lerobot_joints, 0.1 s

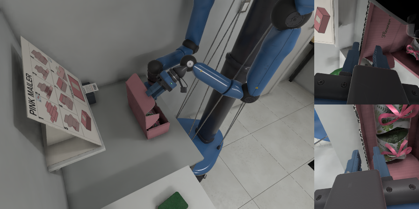R joints -22 -2 101 0 -99 -68, 397 -88 77, 0 0 -100, 100 1 0, 27. L joints -41 -10 122 -35 -71 -49, 474 30 247, 81 1 -59, -59 -1 -81, 30. Torso joints 789. Base. Camera 772 572 875, -35 -56 -75, -89 45 8
{"right_j1.pos": -21.9, "right_j2.pos": -2.4, "right_j3.pos": 101.0, "right_j4.pos": 0.0, "right_j5.pos": -98.6, "right_j6.pos": -68.5, "right_grip.pos": 28, "left_j1.pos": -41.2, "left_j2.pos": -9.5, "left_j3.pos": 122.5, "left_j4.pos": -34.7, "left_j5.pos": -70.9, "left_j6.pos": -49.3, "left_grip.pos": 31, "t1.pos": 789.2, "forward.pos": 0.0, "left.pos": 0.0, "turn_left.pos": 0.0}

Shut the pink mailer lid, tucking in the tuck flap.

{"right_j1.pos": -21.6, "right_j2.pos": -2.7, "right_j3.pos": 104.5, "right_j4.pos": 0.0, "right_j5.pos": -101.8, "right_j6.pos": -68.8, "right_grip.pos": 28, "left_j1.pos": -40.1, "left_j2.pos": -6.2, "left_j3.pos": 126.7, "left_j4.pos": -27.9, "left_j5.pos": -83.4, "left_j6.pos": -55.2, "left_grip.pos": 31, "t1.pos": 789.3, "forward.pos": 0.0, "left.pos": 0.0, "turn_left.pos": 0.0}
